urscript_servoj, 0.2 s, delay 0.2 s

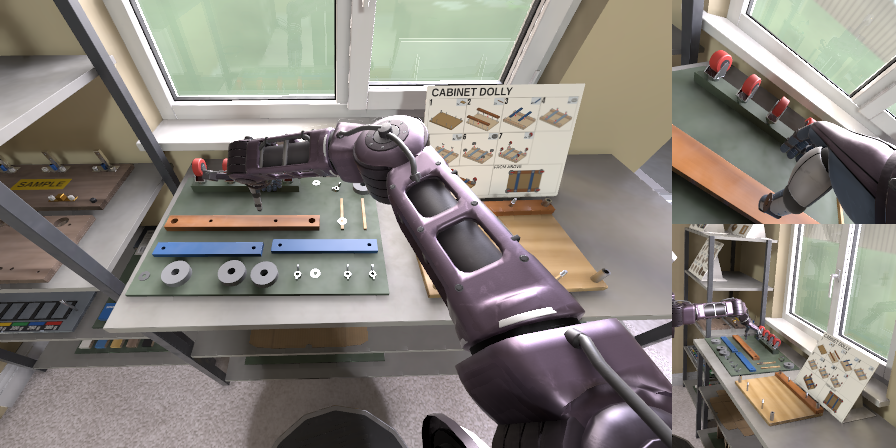R joints 93 5 -113 65 63 -61 93, 645 31 99, 3 10 -99, 95 -30 0, 56, tips 12 5 105, 18 74 105, 3 73 105, -10 74 102, -23 75 92. Torso joints 580. Base. Head -15 49. Camera 129 -17 558, 63 -17 -76, -26 -97 0
servoj([1.6209, 0.0927, -1.9669, 1.1268, 1.1012, -1.0590, 1.6163])
rq_move(78)
set_thumb([0.012, 0.005, 0.105])
set_index([0.018, 0.074, 0.105])
set_middle([0.003, 0.073, 0.105])
set_ring([-0.010, 0.074, 0.102])
set_little([-0.023, 0.075, 0.092])
set_torso([0.580])
set_base([0.000, 0.000, 0.0000])
set_head([-0.2609, 0.8538])

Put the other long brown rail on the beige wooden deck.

servoj([1.6222, 0.0981, -1.9670, 1.1330, 1.0998, -1.0576, 1.6185])
rq_move(77)
set_middle([0.003, 0.074, 0.105])
set_little([-0.023, 0.076, 0.092])
set_base([0.004, 0.031, 0.0404])
set_head([-0.2593, 0.8542])
